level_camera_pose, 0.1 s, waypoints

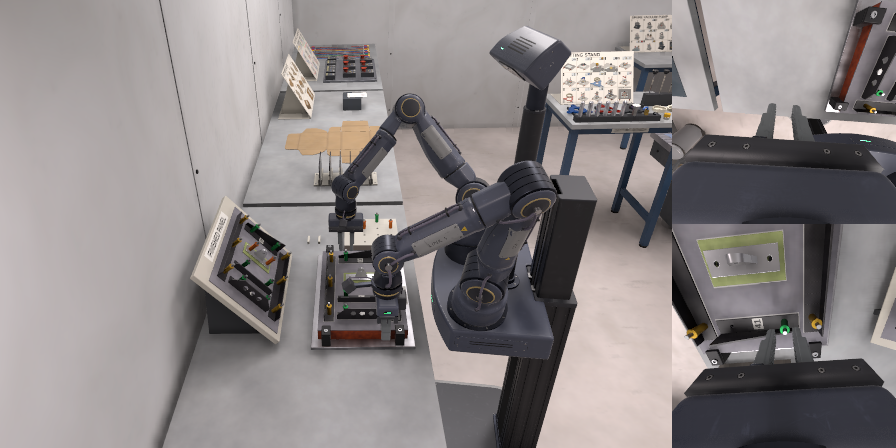R 6 1007 1436, -1 100 0, -100 -1 2, 24. L 93 892 920, 0 100 0, 2 0 100, 22. Base. Camera 1966, -2 54 84, 100 3 0
R501752609499600500400499502024 L523723480500600500502500600022 B500500500

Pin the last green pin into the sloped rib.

R504749614500600500400500502028 L523723480500600500501500600022
